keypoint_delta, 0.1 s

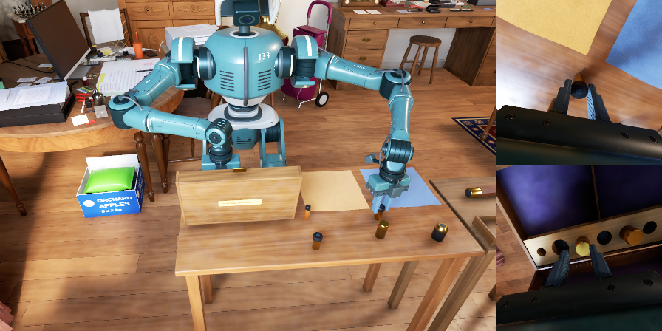R -77 684 808, 0 100 0, 100 0 7, 34. L 411 721 774, 0 100 0, 97 0 25, 26. Base. Camera 1529, 0 59 81, 100 0 0

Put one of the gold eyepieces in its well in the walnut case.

R468473514494500500504500494 L500500500493500499507500502 B500500500
